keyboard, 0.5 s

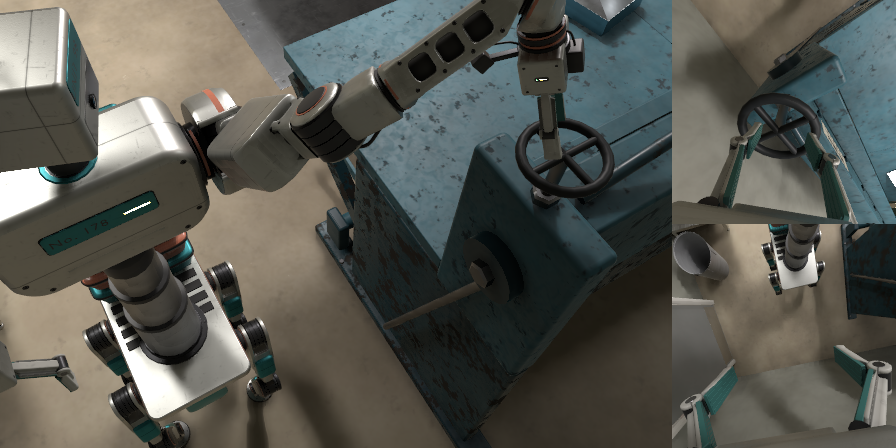R -437 880 225, 2 100 -2, 87 -1 49, 144. L 338 797 639, 33 93 -14, 26 5 96, 71. Camera 2300, 0 86 51, 100 0 0

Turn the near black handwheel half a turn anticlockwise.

L> a47 r5 w68 z72
